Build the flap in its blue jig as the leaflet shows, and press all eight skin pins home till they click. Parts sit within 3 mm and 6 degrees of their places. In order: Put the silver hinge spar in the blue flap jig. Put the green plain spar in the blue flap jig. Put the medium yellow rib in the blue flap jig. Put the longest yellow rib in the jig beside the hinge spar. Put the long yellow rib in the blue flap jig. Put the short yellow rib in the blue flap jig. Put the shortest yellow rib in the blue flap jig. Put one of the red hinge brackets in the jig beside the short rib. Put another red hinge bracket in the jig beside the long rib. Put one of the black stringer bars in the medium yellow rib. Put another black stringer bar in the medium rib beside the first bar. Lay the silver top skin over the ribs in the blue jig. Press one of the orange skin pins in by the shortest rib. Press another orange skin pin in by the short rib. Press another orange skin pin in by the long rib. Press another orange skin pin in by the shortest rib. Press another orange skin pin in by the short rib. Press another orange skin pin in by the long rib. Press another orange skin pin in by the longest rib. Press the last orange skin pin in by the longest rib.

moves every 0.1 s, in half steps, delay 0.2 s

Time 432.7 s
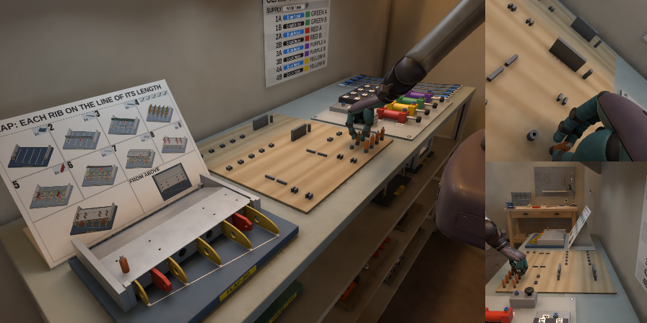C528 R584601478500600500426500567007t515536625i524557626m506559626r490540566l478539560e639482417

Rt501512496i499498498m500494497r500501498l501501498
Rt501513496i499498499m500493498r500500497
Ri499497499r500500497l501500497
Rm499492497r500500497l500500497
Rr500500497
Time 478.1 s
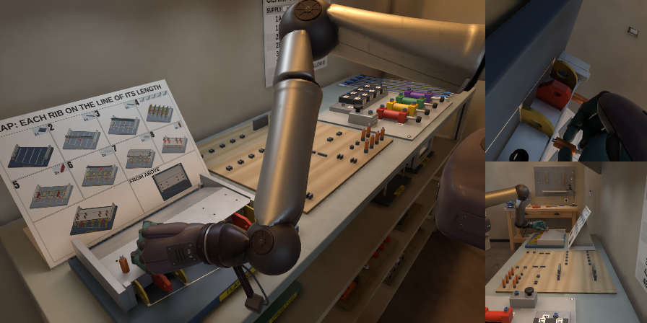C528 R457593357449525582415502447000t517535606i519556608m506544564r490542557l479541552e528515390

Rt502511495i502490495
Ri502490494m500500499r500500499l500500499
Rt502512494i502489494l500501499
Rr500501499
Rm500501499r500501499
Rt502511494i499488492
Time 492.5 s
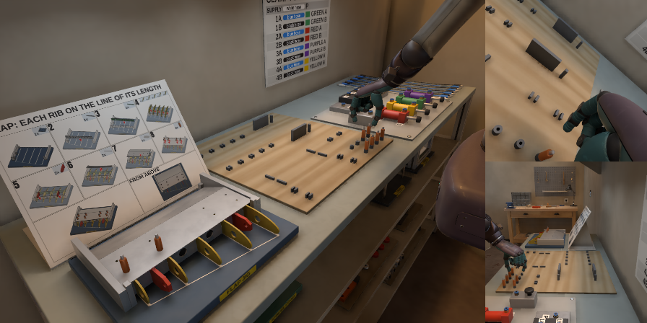C528 R590593486499600501426499567027t515517625i515576626m506543574r490540566l479539560e631474415

R500524498t500501499i500496499
R500526498t500509498i501488497m500500498r500500499l500500499
R500524498t500501500i500499500m499500500r500500501l501500500
R498522496t501507499i501494499m500500499r500500499l500500499
R498518498t500498501i499505501m500500501
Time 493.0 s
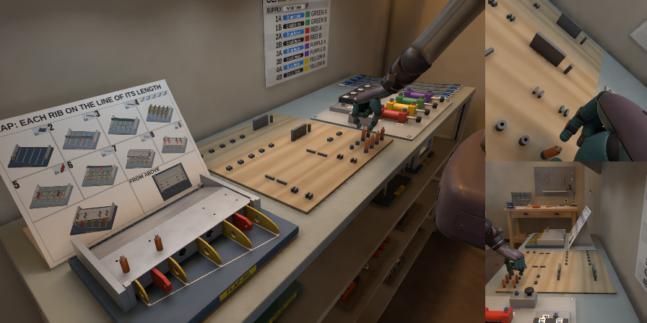C528 R590597486500600500426499567008t515528624i516560624m506543573r490540566l479539559e632478417

R500514496t500500501r500500501l500500501
Ri499504501r500500501l500500501
hold
R500500498
hold
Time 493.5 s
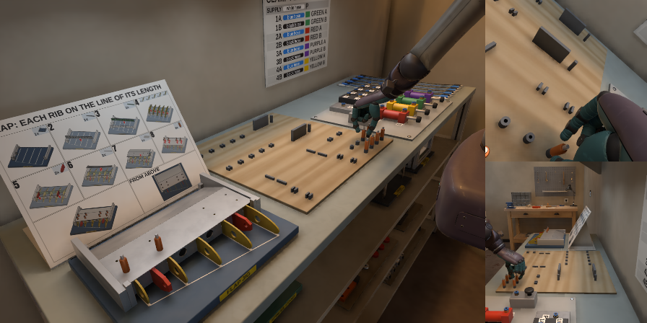C528 R590601486500600500426499567010t515529625i515564626m506544574r490540566l479539560e634481419

hold
R500500498500500498500
R502500500t500507500i501494500
hold
Rt500507500i501494500
Rt500506500i500494500
Rt500503499i500497499
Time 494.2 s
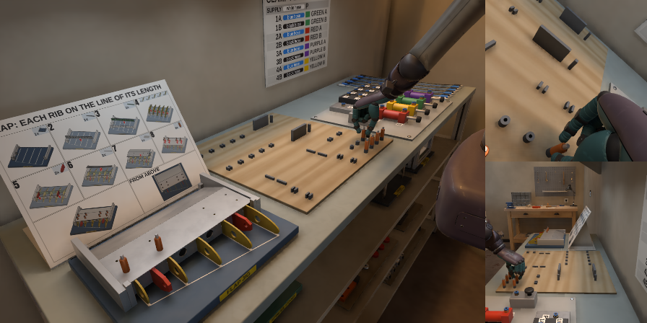C528 R590601486500600500426500567003t515534625i516560626m506544574r490540566l479539560e633481419

Rt501507497i501493497m500500498r500500498l500501499
Rt501510496i502491496m500500497r500500497l501500497
Rm500500497r500500497l501501497
Ri501491497m500500497r500500497
Rm500500497r500500497l500500498
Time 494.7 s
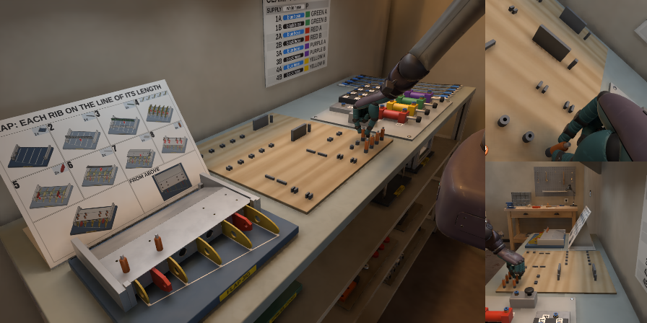C528 R590601487500600500426500567000t515536625i516558625m506544572r490540564l479539558e633481419

Rm500500497r500500497l500500498
hold
R500496498m500500497r500501497l500501498
R500492498
R500486496t500509497m500500497r500501497l500501498
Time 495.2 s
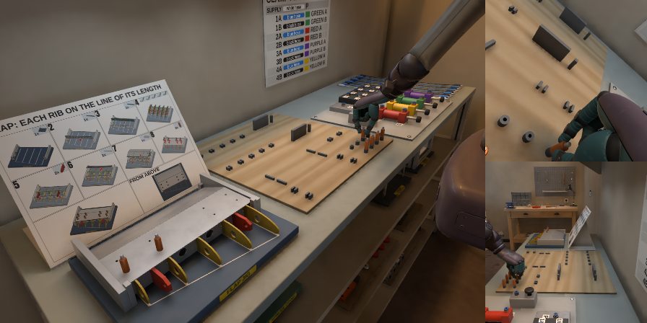C528 R590601487500600500426500567000t515536624i516558625m506544568r490540560l479540555e633481419

R502482496
R502476496m500501497r500501498l500501498
R502472496
R500468498
R500464498
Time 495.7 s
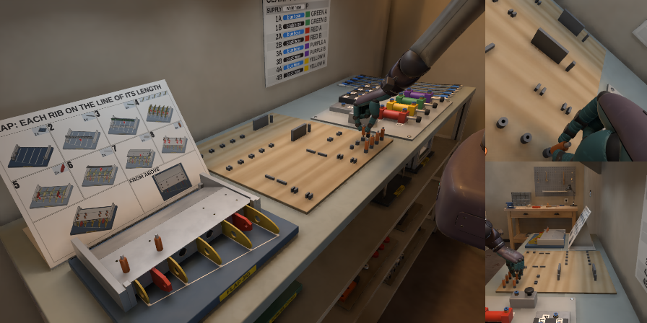C528 R590599486500600500426500567000t515536624i516558625m507544564r490542557l478541552e633479418

R500456498
R498448496
R487446485500498500500
R470446469500494500500
R452452452500490500500
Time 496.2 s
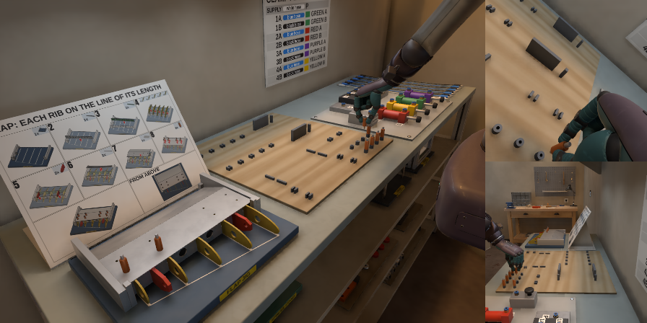C528 R590591486500600500426500567000t515536624i516558625m507545563r490542556l478542551e630474415

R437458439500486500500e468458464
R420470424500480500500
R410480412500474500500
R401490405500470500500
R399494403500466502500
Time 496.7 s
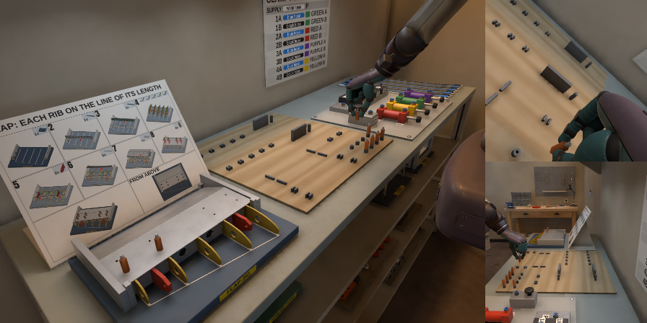C528 R579583477500600501421500561000t515536624i516558625m507545563r490542556l478542551e625466408

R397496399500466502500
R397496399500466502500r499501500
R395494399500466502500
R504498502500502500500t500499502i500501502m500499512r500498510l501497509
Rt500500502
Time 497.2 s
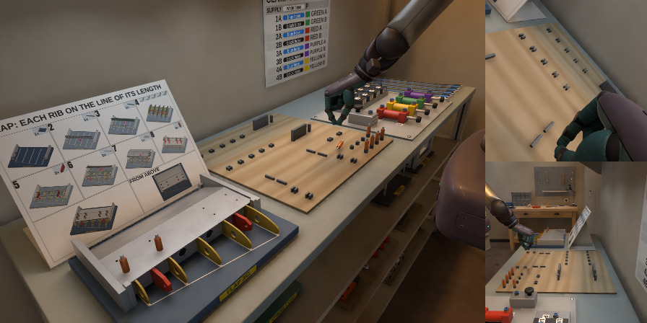C528 R559582458500600501409499542000t515541623i517553624m507545563r490542556l478542551e621463405

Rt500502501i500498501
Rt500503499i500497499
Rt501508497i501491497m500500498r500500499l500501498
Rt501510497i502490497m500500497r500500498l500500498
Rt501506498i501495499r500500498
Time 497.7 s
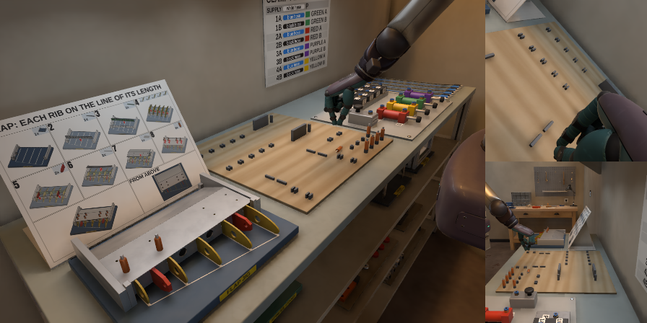C528 R562582460500600501411499545000t515541624i516553626m507544574r490540566l479539560e621463405

Rt500491502i499513502
Rt500474503i498534502m500500501
Rt499455500i498547499m500500502r500500502l500500501
Rt501463499m500500503
Rt501475497r500500502l500500502
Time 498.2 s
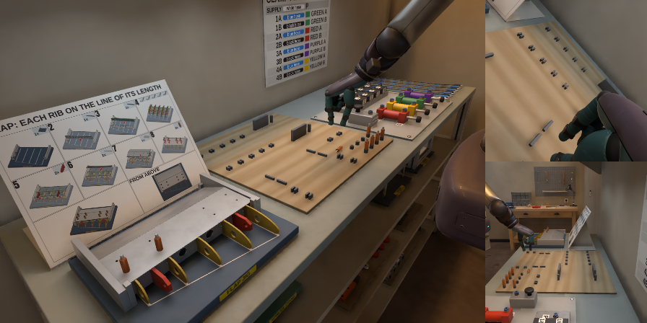C528 R562582461500600501411499545018t515525627i515573629m507544572r490540564l479539558e621463405

Rt501486497i501511497l500500501
hold
hold
R504506504500502500500t500503501i500499501
R508514510500506500500t500506502i500494502m500500499r500500499l500500499
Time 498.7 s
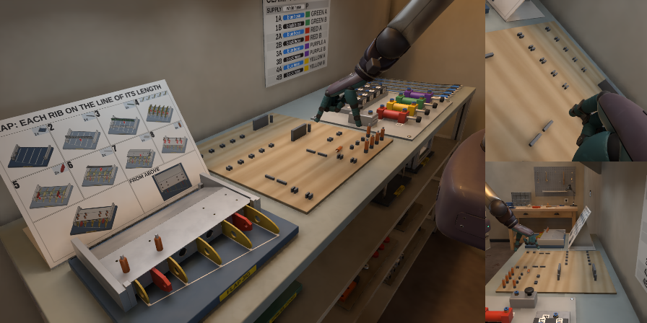C528 R562582461500600501411499545071t516489623i516605624m507544575r490540566l479539560e621463405

R515526519500510500500t499503501i499497501r499500500l500501500
R519536529500516500500t499512500i499487500r500500501l500500501
R524542535500518500500r500500501l500500501
R526544539500520500500i500490495m500500501
R526546535500520500500i501488483
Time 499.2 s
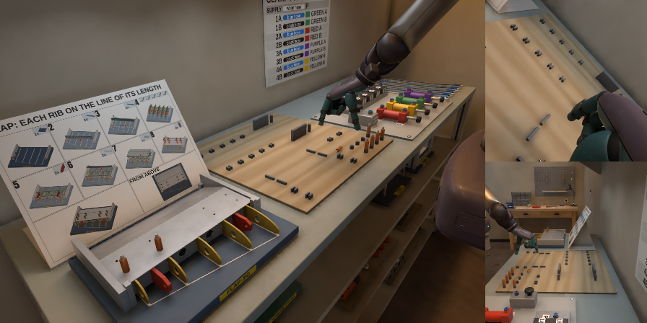C528 R564586464500600500413500550056t514498625i515593626m507544574r490540566l479539560e623465408

R524546531500520500500t500501497i501489484
R517550523t501506492i502491489
R511552515t501511483i501490497
R506554510t500510485i501488500
R504556506t500509490i500495500
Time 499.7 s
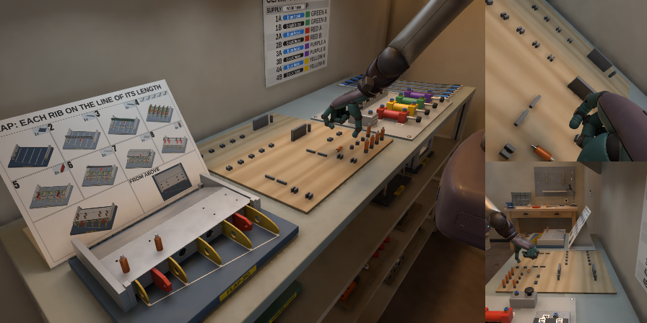C528 R568595470500600500420500560035t516509620i516575608m507544575r490540566l479539560e627473415

R502554500t501509497i501495500
R502550500t502512499
R502540498t501504500i500499499
R500532498t500500499i501496498m500500498r500500498l500500498
R500522498t500501500i500499500m499500500r500500499l500500499
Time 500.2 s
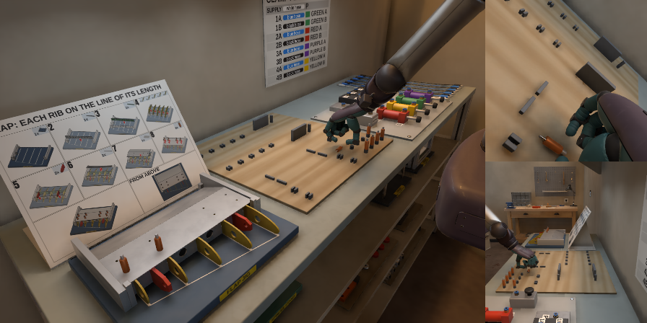C528 R569605471500600500420500561015t517524607i518565608m507544575r490540566l479539560e632483421

R500514498t500503500i500500501
Rt500504500m500500501r500500501
Rt500501499i500498499m500500499r500501500
Rt500501500i499500500m501500500r500500501
Rt500501500
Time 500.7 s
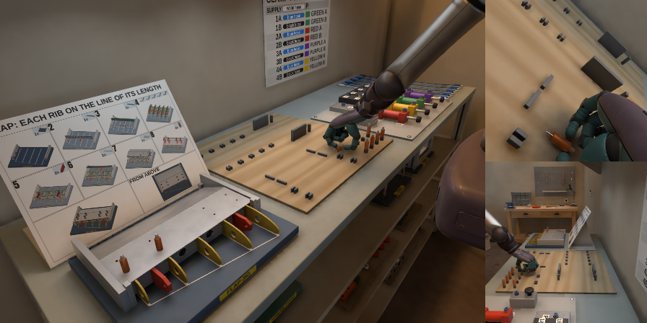C528 R569610472500600500420500561010t517529606i518564608m506544574r490540566l478539559e634488424

Ri500501500m500500501
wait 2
R498500498
hold
R498502498
hold
R500502498
R500502498
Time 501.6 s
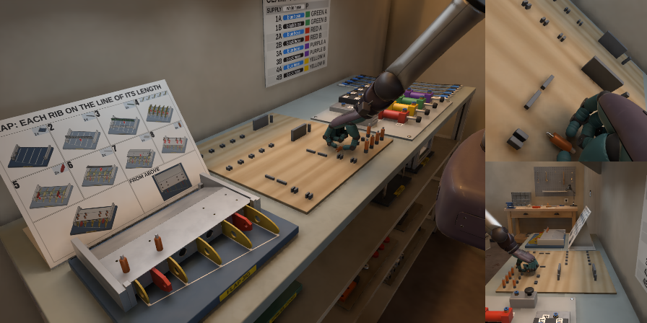C528 R568610472500600500420500561009t517530606i518564607m506544575r490540566l478539559e634488424

hold
R500502498
hold
hold
hold
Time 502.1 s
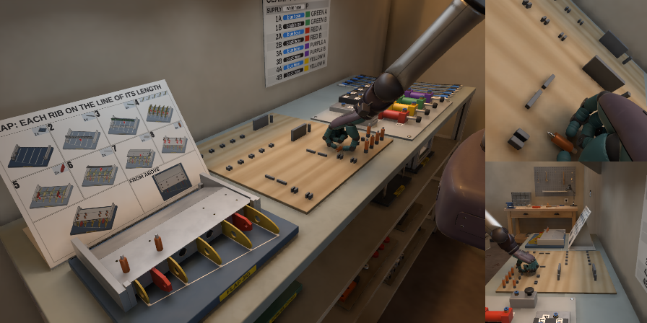C528 R568611472500600500420500561009t517530606i518564607m506544575r490540566l478539559e634489424

Rt500505500i500496500
hold
Ri500495500
Ri500495500
Rt500501500i500495500
Rt500498500i500499500
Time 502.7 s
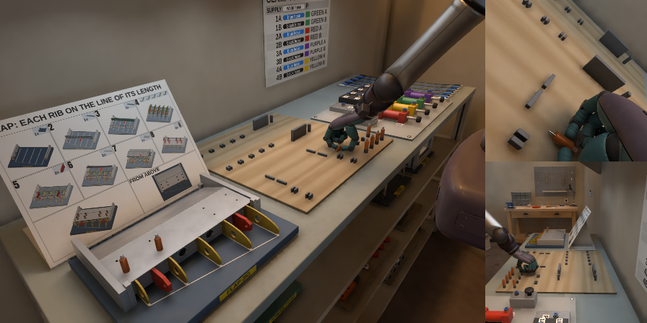C528 R568611472500600500420500561002t517534606i518560608m506544575r490540566l478539559e634489425

R502500498t501500499i501499499m500500499r500500499
Rt501502498i501498498m500500497r500500497l501500497
R502502498
Rt500503499i500496499m500500497r500500497
R500502498m500500497r500500497l500500498
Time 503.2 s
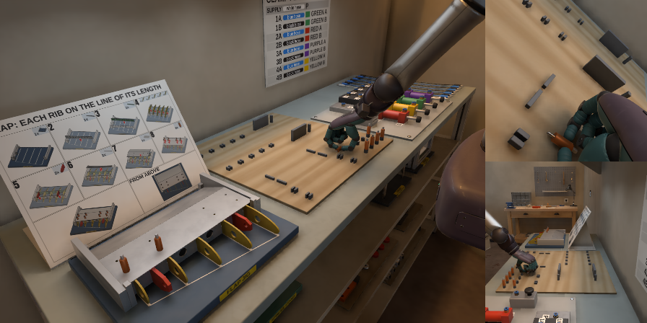C528 R568611472500600500420500561001t518534606i519557607m506544573r490540565l479539558e634489425

Rm500500497r500500497l500500498
Rt500503499m500500497r500500497l500501498
Rm500500497r500501497l500501498
Rm500500497
hold
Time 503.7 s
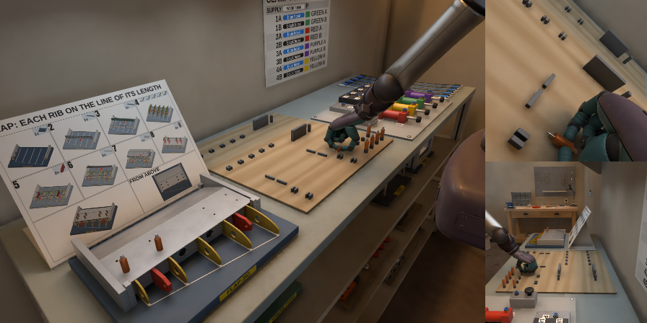C528 R568611472500600500420500561000t518535606i519556607m506544568r490540560l479539554e635490425

Rm500501498r500501499l500501499
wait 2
R502496498
R502492498
R500484498
R498478498
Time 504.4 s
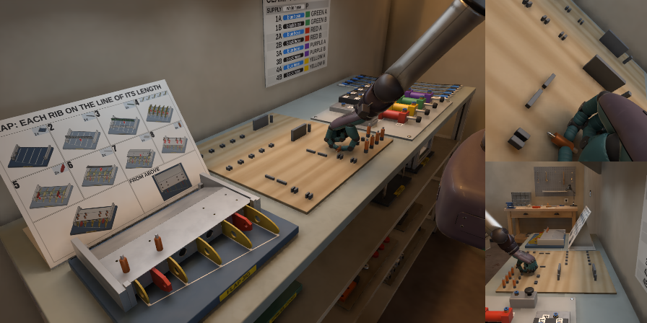C528 R568611472500600500420500561001t518535605i519556607m506545564r490541558l478541552e635490425

R498474498i501496498r500501499
R500472498
R500472496
R502474496
hold
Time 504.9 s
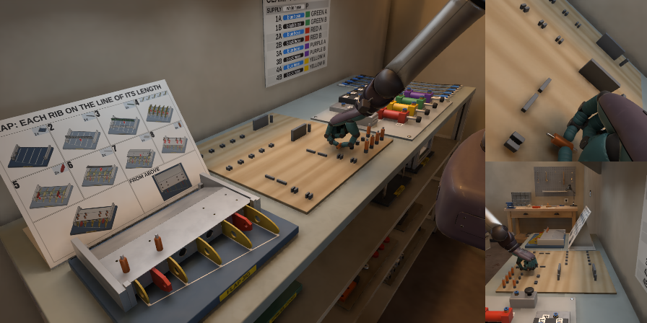C528 R568608472500600500420500561001t517535606i519556608m506545564r490542557l478541552e633486423

hold
R500494498
R500496498
hold
hold
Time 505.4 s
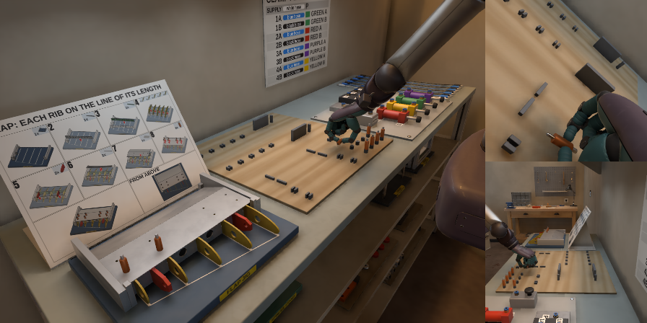C528 R568605472500600500420500561001t517535606i519556608m506545564r490542557l478541552e632483421

R500488498
R500476496
R500458496502500500500
R498446492
R491436486504498500500
R483432477506494500500
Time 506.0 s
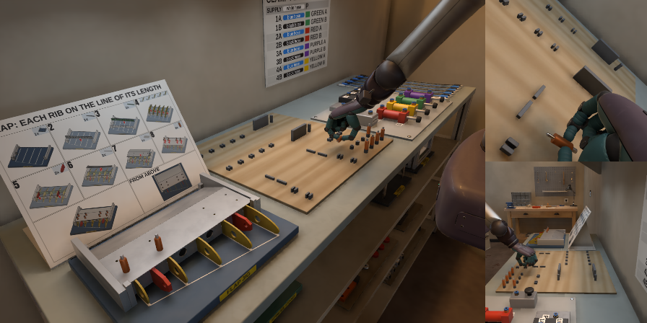C528 R568602472500600500420500561001t517535606i519556608m506545564r490542557l478541552e630480420

R468432462510492500500
R455432448514490499500
R445440437518486499500
R440450429522484499500
R434466425526480499500
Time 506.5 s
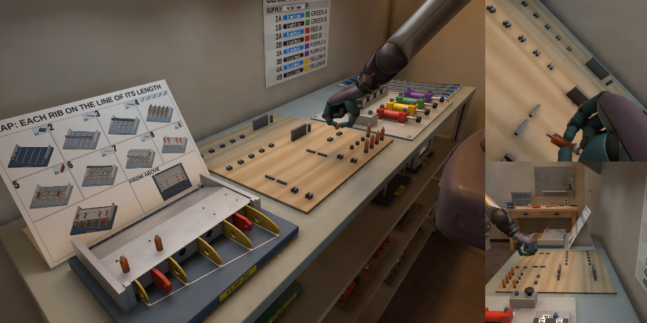C528 R564589467500600505419497558001t517535606i519556608m506545564r490542557l478541552e628470412

R432480425530478499500e545530514
R430488423534474498500
R430492423534474500500
R430492423536474500500
R430492423536474500500
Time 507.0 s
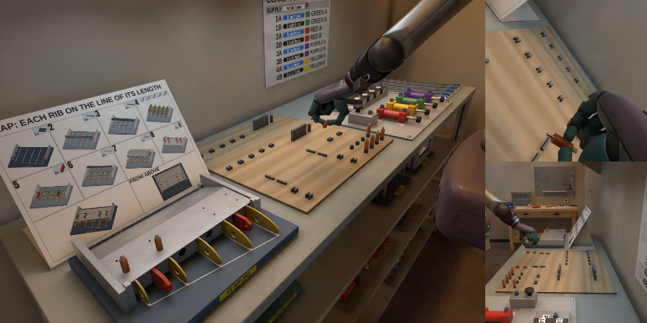C528 R552583456500598520412490547001t517535606i519556608m506545564r490542557l478541552e634471410

R430494423536474500500e478546549
R432494425536474500500e464544550
R432496425534474500500e448542551
R430496425534474500500e430536547
R430496423536472500500e416534546
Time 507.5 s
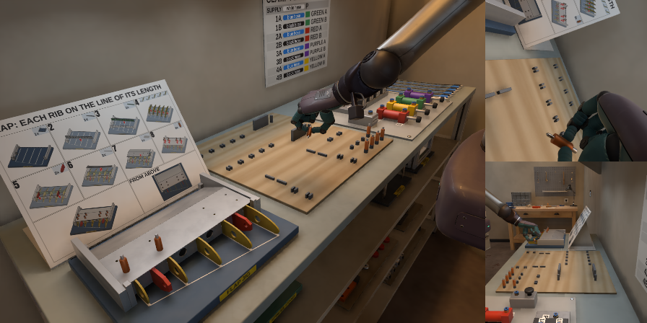C528 R537581441495589544405482526001t517535606i519556608m506545564r490542557l478541552e633480419

R432498421536472500500e404532543
R434496421536474498500e396530537
R434496421536474498500
R432498421534474498500
R432498421536474500500e377530514
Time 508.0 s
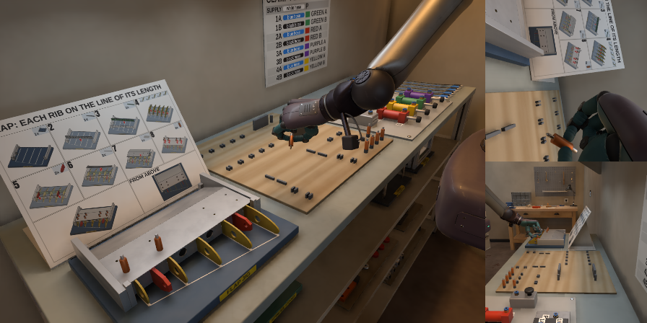C528 R523580428485577562402479503001t517535606i519556608m506545564r490542557l478541552e617486428

R432498419536474500500e376532506
R434498419536474500500e376532498
R434500423534474498500e379530490
R434500427534474498500e383526484
R434500429536474498500e389524475
